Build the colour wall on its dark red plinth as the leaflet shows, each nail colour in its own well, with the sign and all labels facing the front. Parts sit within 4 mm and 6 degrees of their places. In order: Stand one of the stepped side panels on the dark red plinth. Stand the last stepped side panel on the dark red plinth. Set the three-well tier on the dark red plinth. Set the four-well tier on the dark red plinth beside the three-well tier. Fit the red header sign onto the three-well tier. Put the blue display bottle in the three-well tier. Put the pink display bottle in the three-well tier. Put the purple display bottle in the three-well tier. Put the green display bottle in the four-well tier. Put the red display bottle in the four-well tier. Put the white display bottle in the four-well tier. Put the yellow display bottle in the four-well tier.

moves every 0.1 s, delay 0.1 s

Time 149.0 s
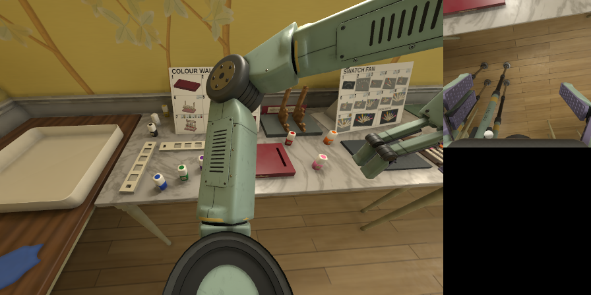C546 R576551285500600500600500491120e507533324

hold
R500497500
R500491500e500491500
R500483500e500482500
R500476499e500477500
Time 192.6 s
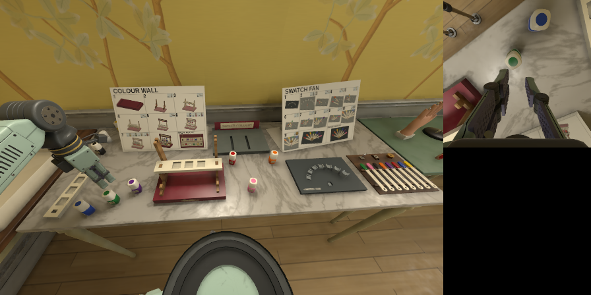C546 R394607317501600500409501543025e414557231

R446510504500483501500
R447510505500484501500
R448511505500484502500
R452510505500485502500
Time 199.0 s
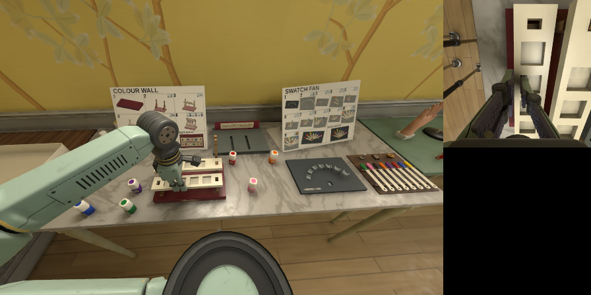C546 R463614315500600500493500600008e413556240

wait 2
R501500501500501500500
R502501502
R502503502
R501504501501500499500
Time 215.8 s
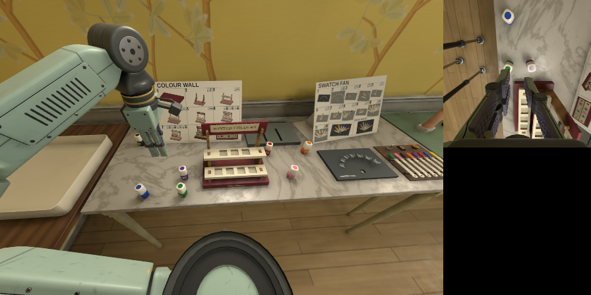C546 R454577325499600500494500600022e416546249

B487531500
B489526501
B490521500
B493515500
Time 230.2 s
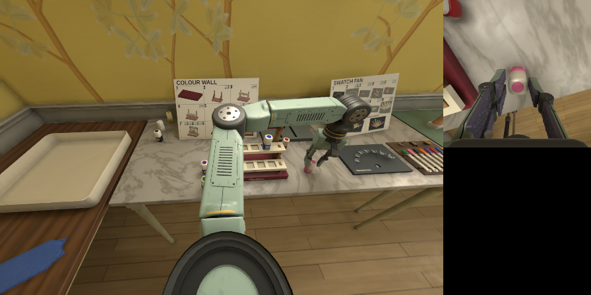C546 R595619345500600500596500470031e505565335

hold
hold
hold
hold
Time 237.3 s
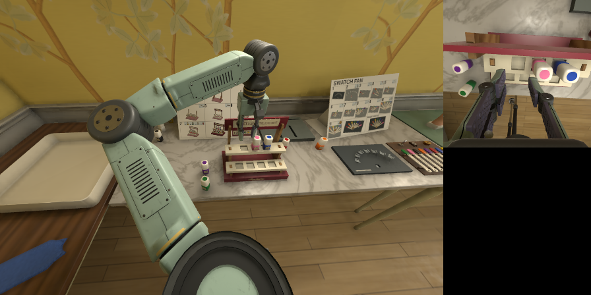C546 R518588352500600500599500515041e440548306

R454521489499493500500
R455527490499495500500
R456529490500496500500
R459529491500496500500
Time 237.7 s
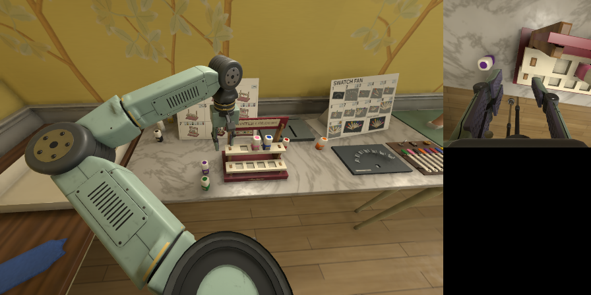C546 R499597348500600500597500523045e428554295

R462528493500496500500
R470523496500497500500
R480516497500498501500
R490508498
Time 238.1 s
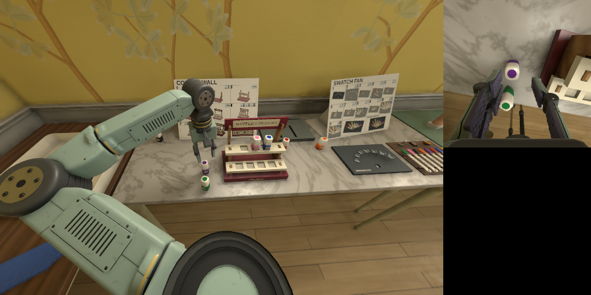C546 R483608345501600500596499528045e419563282

R497503500
hold
hold
R502505500499502500500
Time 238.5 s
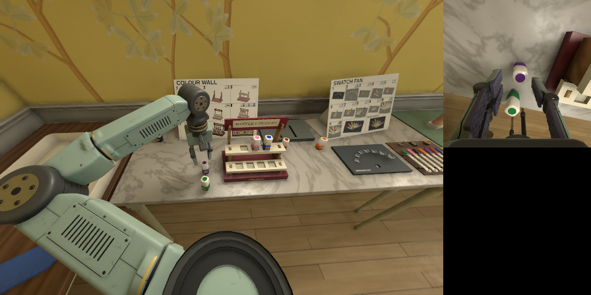C546 R480611345500600500596500529045e418564280

R503510500499504500500
R503514500500504500500
R502515500
R501514500
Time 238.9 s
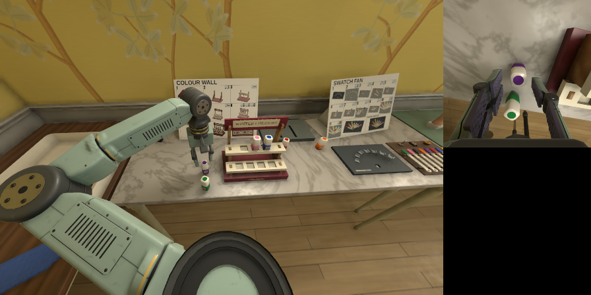C546 R481615345500600499597500525045e418566281

R501512500
R500507500
R500502500
hold
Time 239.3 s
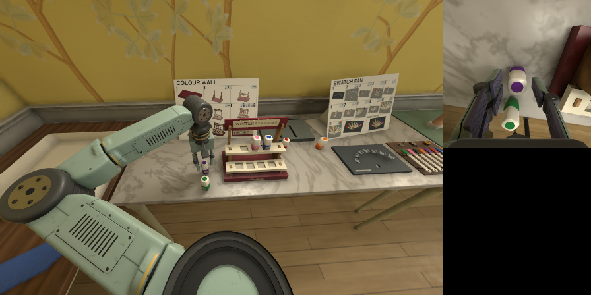C546 R482620345500600499597500525045e418568281

R500500500500500500460
R500500500500500500460
R500500500500500500460
R500500500500500500460
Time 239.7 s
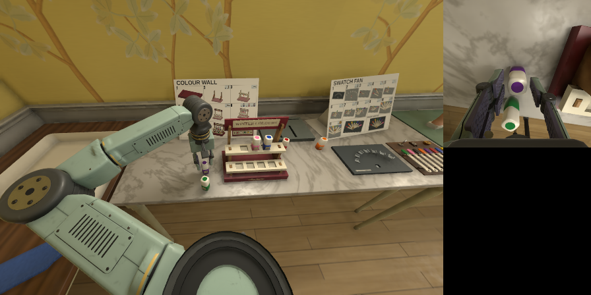C546 R482620345500600499597500525033e418568281

hold
hold
hold
hold
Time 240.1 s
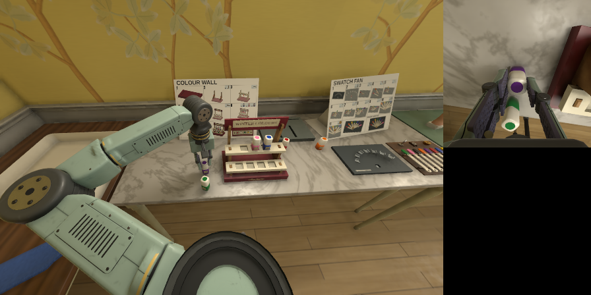C546 R482620345500600499597500525028e418568281

hold
hold
R500490500
R501477500
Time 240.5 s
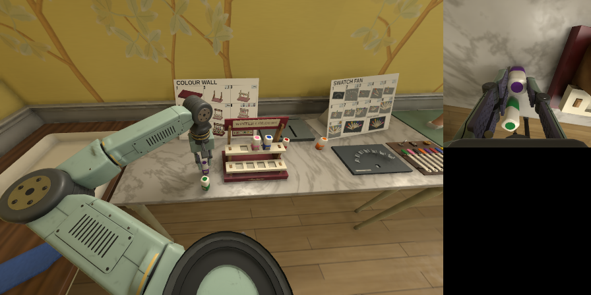C546 R482619345500600499597500525028e418568281

R507464499500501500500
R513456496e508466503
R521452494500501500500e513454503
R529454494500502500500e516460509
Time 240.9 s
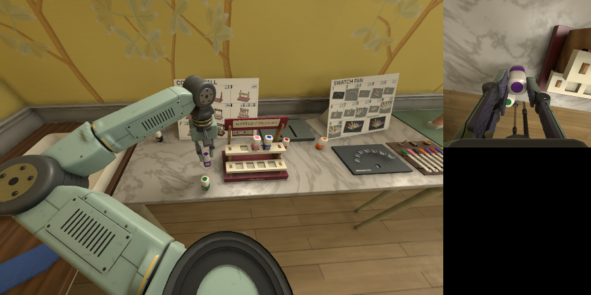C546 R487600343500600500597500523028e422553283

R536462500499504499500e521472521
R541470508499505499500
R545482517499506500500e530492541
R546494524500508500500e533500544
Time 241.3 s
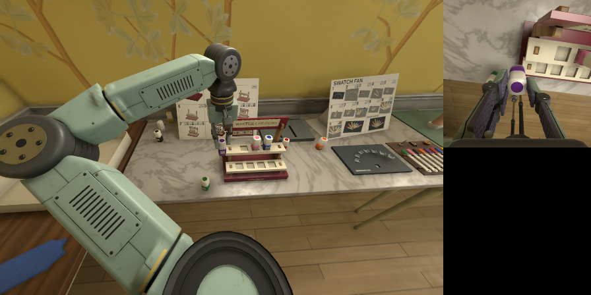C546 R502587345500600499598500518028e429545291

R542503526500509500500
R537506524500508500500
R527510517501505500500
R515513510
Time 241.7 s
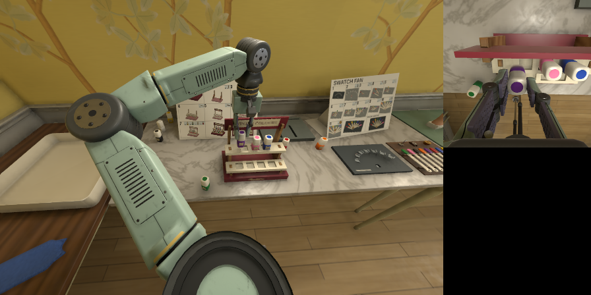C546 R521588356499600498600501505028e446545310

R506510505
R501504501500500499500
hold
hold
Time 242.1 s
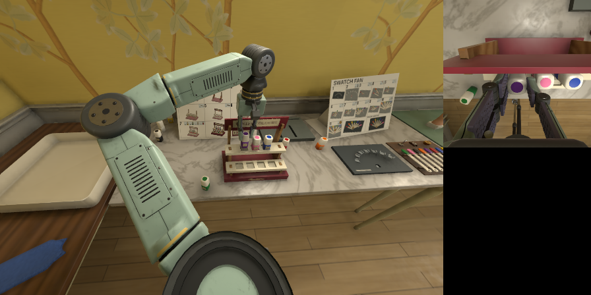C546 R523591357500600498600500505028e447546311

hold
R501501500
R501502499
R501504499
R500505499
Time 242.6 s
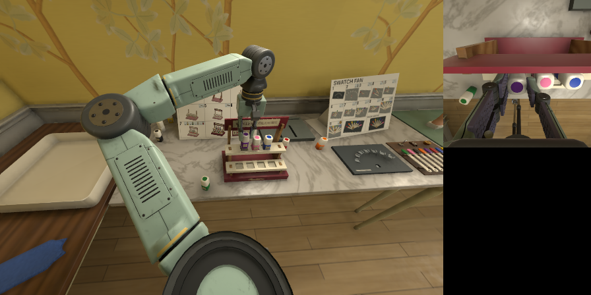C546 R523592357500600498600500505028e447546311

R500505500
R500504500
R500505500
R500505500
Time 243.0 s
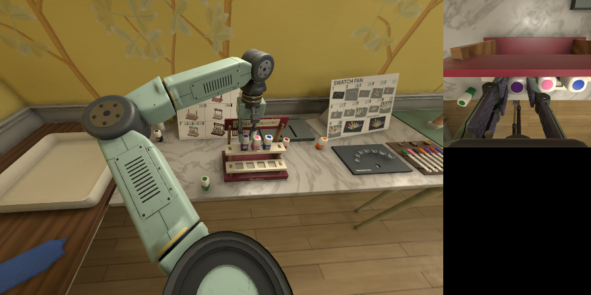C546 R523594356500600498600500505028e447547312

R500505500
R500505500
hold
hold
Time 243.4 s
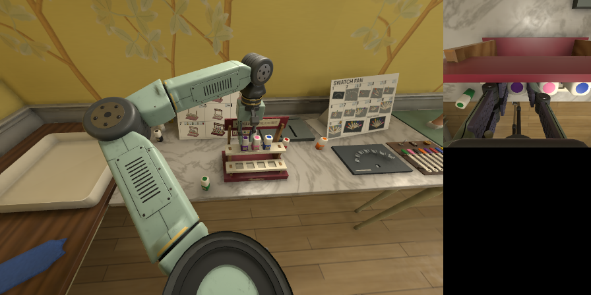C546 R523596357500600498600500505028e446548312

R500501500500500500515
R500501500500500500505
hold
hold
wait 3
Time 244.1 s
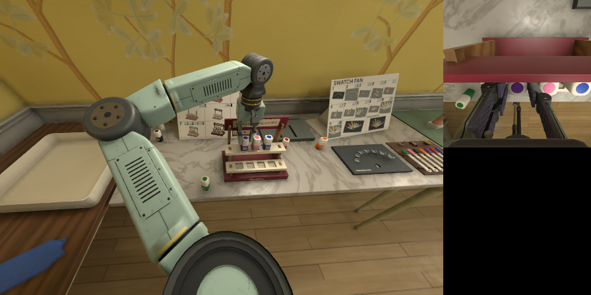C546 R523596356500600498600500505033e446548312

R500500500
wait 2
R500490500
R499481498500501500500
R491482487500504500500
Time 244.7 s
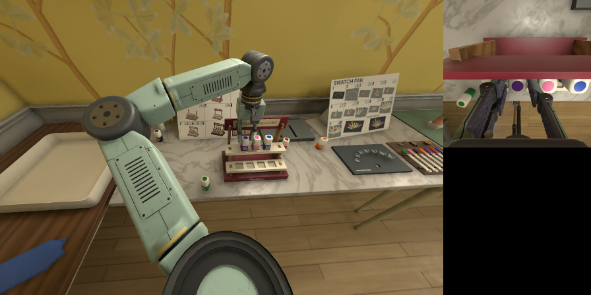C546 R523593356500600498600500505033e446548311

R480489475500507500513
R471501471500507500500
R465512471500506500500
R464518473500509500500
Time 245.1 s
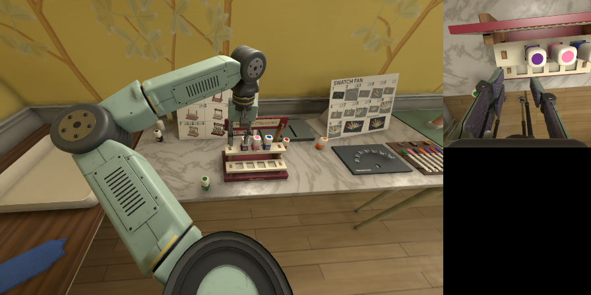C546 R513591346500600499600500496044e438548304

R465518475500514500500e470517467
R464519474499515500500e472506459
R464520474499514500500e474507456
R465521475500512500500
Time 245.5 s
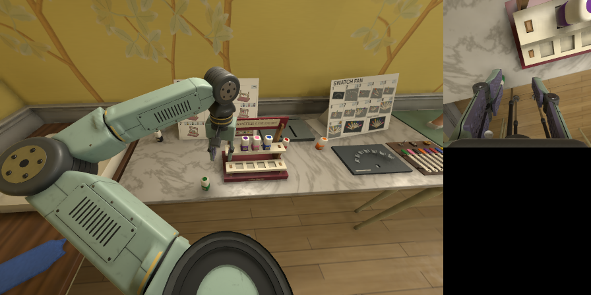C546 R497599335500600500597500476046e424554288

R468519479500510500500
R474515484499508500500
R482510488499505501500
R491505494500503501500
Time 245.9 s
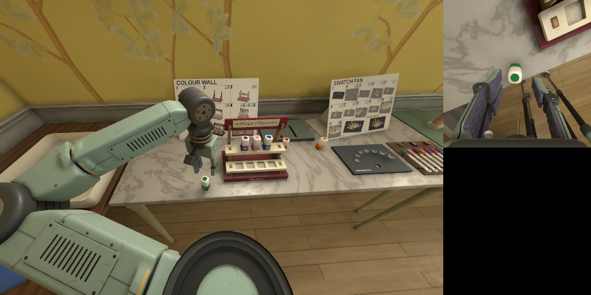C546 R485606326501600500593499463046e415563272

hold
hold
hold
R501508500499499500500
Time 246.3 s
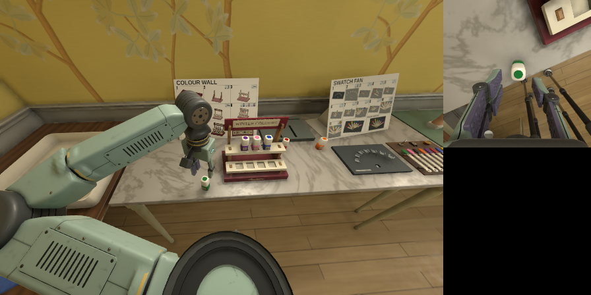C546 R483607325500600500592500461046e414564269

R501517500499498500500
R501521500500498500500
R501521500
R501518500500499500500
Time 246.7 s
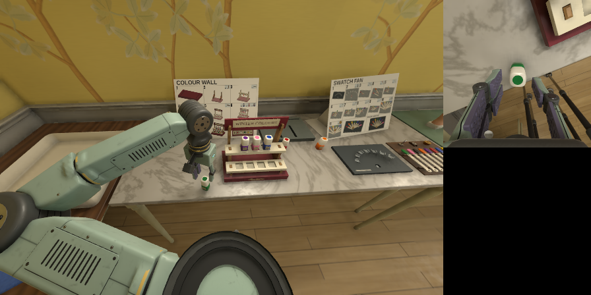C546 R484614325500600499593500463046e414567269

R500514500
R500508500
R500503499
hold
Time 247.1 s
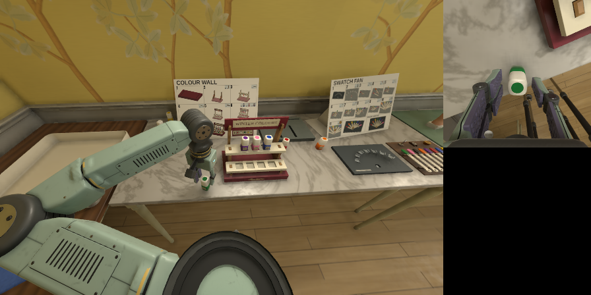C546 R484620325500600499593500464046e414570269

R500500500500500500460
R500499501500500500460
R500500500500500500460
R500500500500500500460
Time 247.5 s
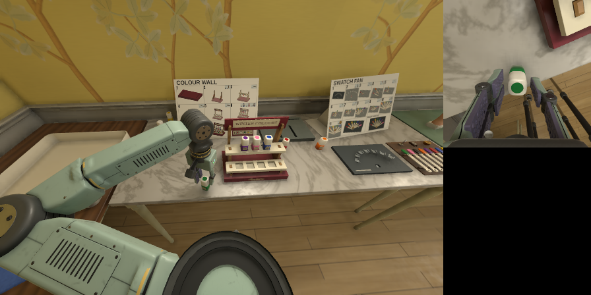C546 R484620325500600499593500464038e414570269

R500500500500500500465
hold
hold
hold
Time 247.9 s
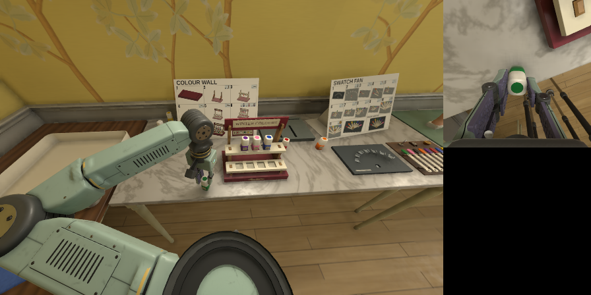C546 R484620325500600499593500464028e414570269

hold
hold
R501490500
R504480500500499500500
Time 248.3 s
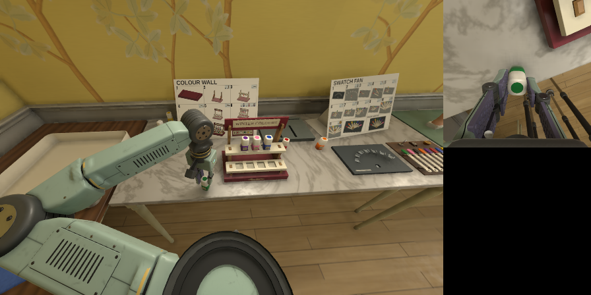C546 R484619325500600499593500464028e414570269

R515477501500496500500
R528477503500492500500
R537475504499488500500
R540475505499487500500e521469534
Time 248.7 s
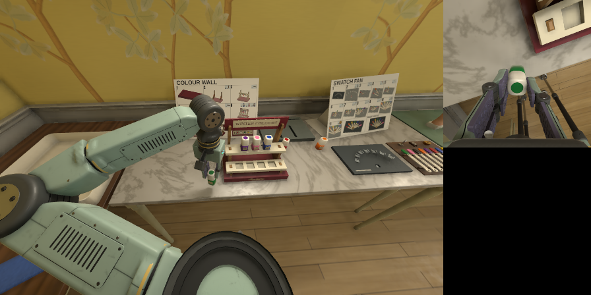C546 R493609326500600499596500472028e417563276

R542479508499487499500e525469534
R544484512500488499500
R545489515500490499500
R545494517500492499500
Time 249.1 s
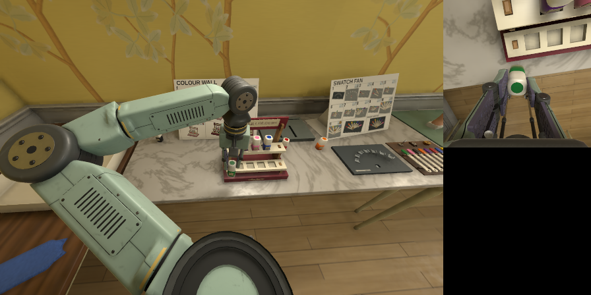C546 R511600330500600498600500491028e428550291

R546498519500493500500
R544501520500493500500e536499537
R541504520501493499500e533511536
R535506519501494499500
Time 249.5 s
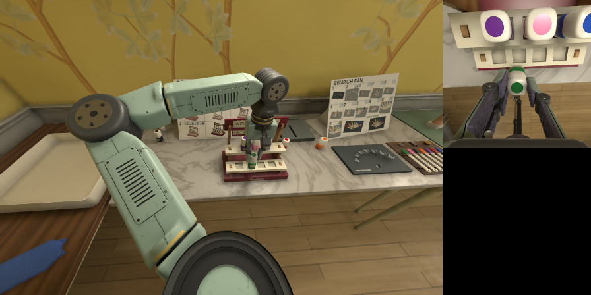C546 R531600338500600497600500502028e444545308

R524508514
R515510508
R506507503
R501502501
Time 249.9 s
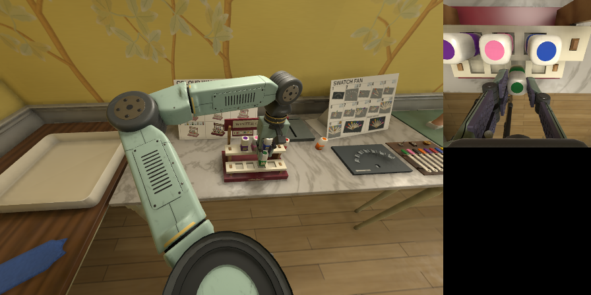C546 R541604343500600498600500506028e454548317

hold
hold
R500501501
R500502503499499500500
R501503503
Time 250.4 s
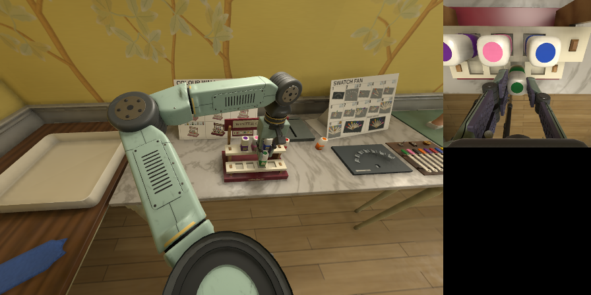C546 R541604344501600498600499506028e454549318

R501504501
R500504500
R499504500
R500505501
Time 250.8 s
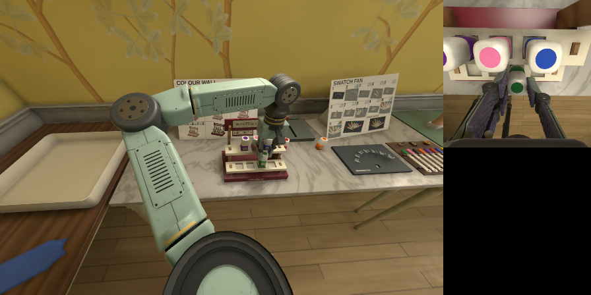C546 R541605344501600497600499507028e455549318

R500505501
R500505500
R499506500
R500504500
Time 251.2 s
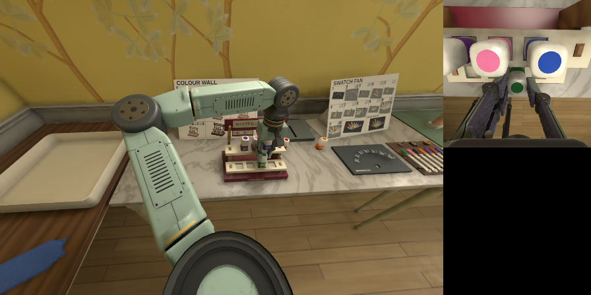C546 R541608345501600497600500507028e454550319

hold
R500500500
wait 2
R500500500500500500515
R500500500500500500505
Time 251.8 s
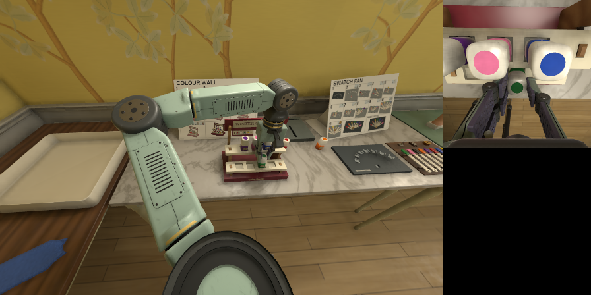C546 R541609344501600497600499507028e454551319

hold
hold
hold
hold
R501490501
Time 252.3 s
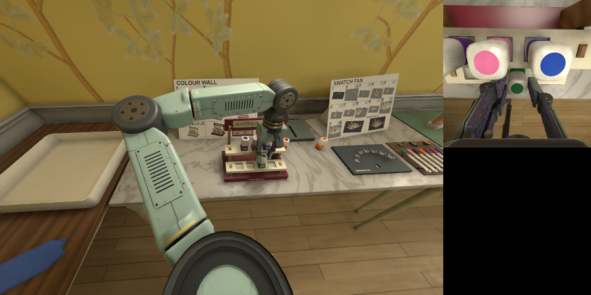C546 R541609344501600497600499507033e454551319

R505482501
R522484501500502500500
R540492502500503500513
R549496502500504500500
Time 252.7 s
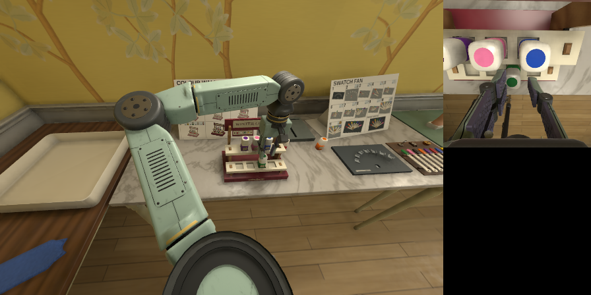C546 R548603345501600497600499505033e463548322

R552496501501505500500
R552496501501505500500
R552498503501505499500
R550500509501505499500
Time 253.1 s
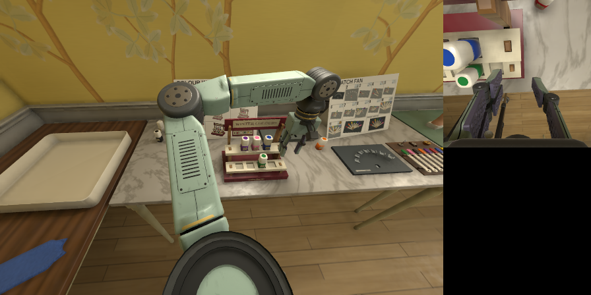C546 R568601346500600497600500499046e479547328

R546501516501507499500
R531504529501511500500
R513507541501515500500
R494509545501516499500
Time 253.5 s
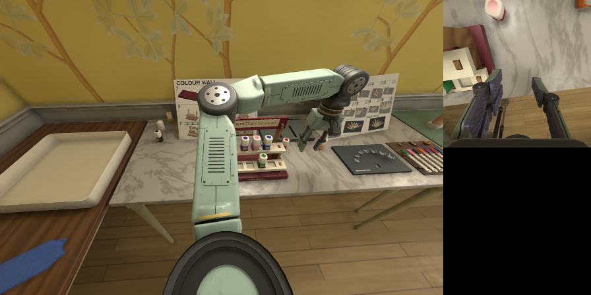C546 R587602355499600498599500484046e501551332

R482511545502516499500
R480512541502514499500
R483512535502512500500
R488513524501507500500
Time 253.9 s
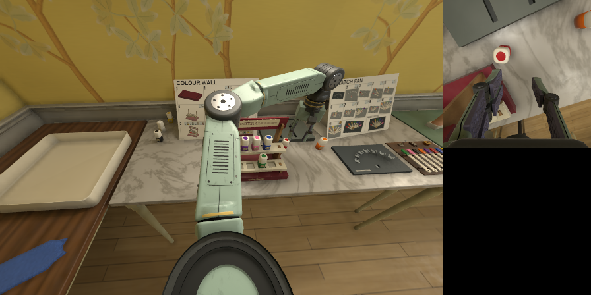C546 R582606371500600499593499464046e500555333

R492513515
R495509508
hold
hold
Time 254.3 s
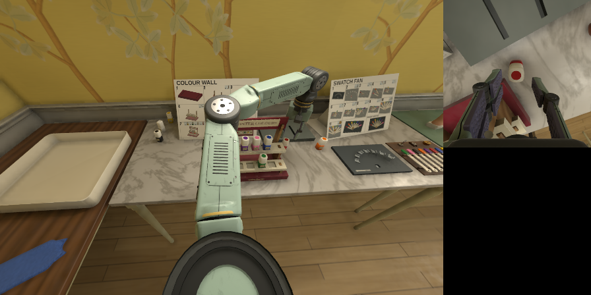C546 R578611379500600499591500459046e500558334

hold
R501508502
R501517504501499500500
R501521503
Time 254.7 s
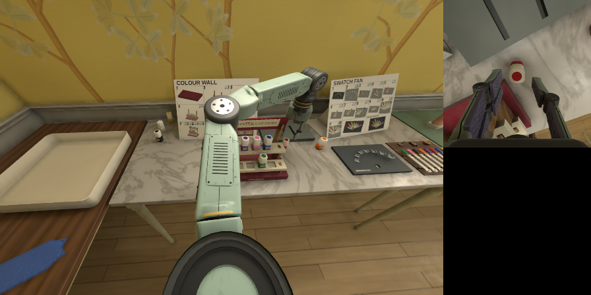C546 R578613380500600500591500459046e500560335

R500518502
R500511501
hold
hold
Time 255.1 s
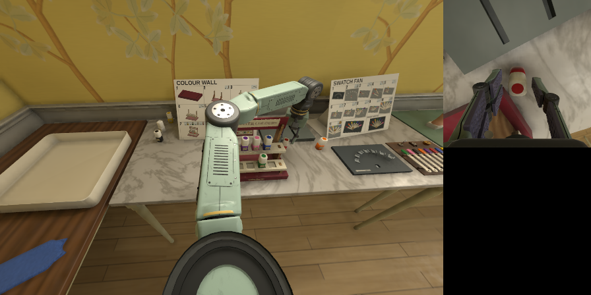C546 R578620380500600500591500459046e500563335

R500499500500500500460
R500500500500500500460
R500500500500500500460
R500500500500500500460
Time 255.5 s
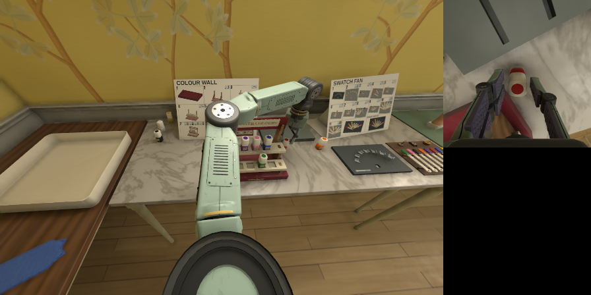C546 R578620380500600500591500459037e500563335

hold
hold
hold
hold
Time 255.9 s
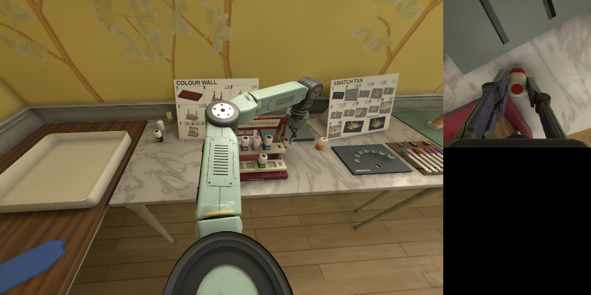C546 R578620380500600500591500459028e500563335

hold
hold
R499489500
R499476500
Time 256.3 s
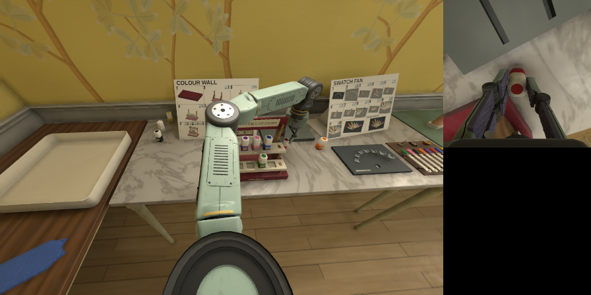C546 R578618380500600500591500459028e500562335

R500463500
R501455500
R501450500
R499449500
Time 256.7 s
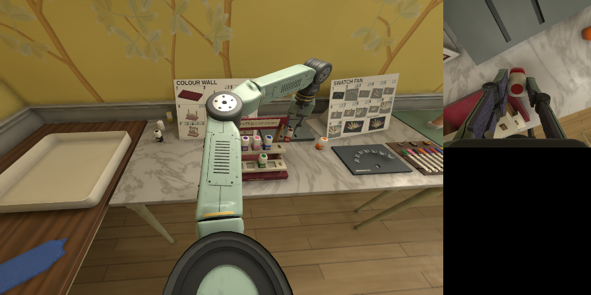C546 R578599380500600500591500459028e502553333

R499447498
R499448493
R495450484500498500500
R490458475500495500500
